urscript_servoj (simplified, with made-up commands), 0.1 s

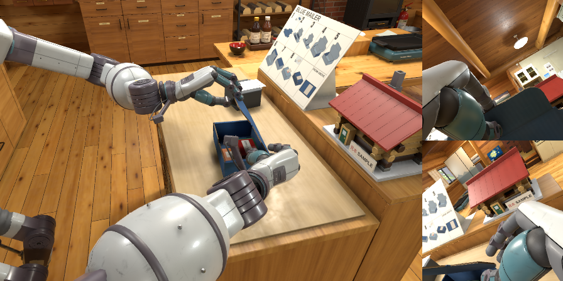R joints 93 65 -76 99 120 -13 30, 817 -219 938, 12 91 -39, 99 -13 0, 23, tips 21 36 153, 30 80 155, 6 80 155. L joints 83 33 -70 117 -32 -67 81, 805 -28 995, 86 -12 -50, -50 7 -86, 0, tips 21 -47 153, 30 -68 155, 6 -68 155. Torso joints 385. Base. Camera 538 -760 1388, 21 79 -57, 96 -26 -1
right: servoj([1.6256, 1.1284, -1.3227, 1.7300, 2.0948, -0.2249, 0.5271])
right: rq_move(206)
right: set_thumb([0.021, 0.036, 0.153])
right: set_index([0.030, 0.080, 0.155])
right: set_middle([0.006, 0.080, 0.155])
left: servoj([1.4508, 0.5724, -1.2222, 2.0418, -0.5550, -1.1681, 1.4059])
left: rq_move(254)
left: set_thumb([0.021, -0.047, 0.153])
left: set_index([0.030, -0.068, 0.155])
left: set_middle([0.006, -0.068, 0.155])
set_torso([0.385])
set_base([0.000, 0.000, 0.0000])

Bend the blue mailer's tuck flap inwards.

right: servoj([1.7607, 1.1703, -1.5064, 1.8091, 1.9218, -0.1643, 0.7201])
right: rq_move(215)
right: set_thumb([0.021, 0.037, 0.153])
right: set_index([0.030, 0.079, 0.155])
right: set_middle([0.006, 0.079, 0.155])
left: servoj([1.4490, 0.5712, -1.2230, 2.0353, -0.5564, -1.1654, 1.4092])
left: rq_move(251)
left: set_thumb([0.021, -0.046, 0.153])
left: set_index([0.030, -0.069, 0.155])
set_base([0.000, 0.000, -0.0003])
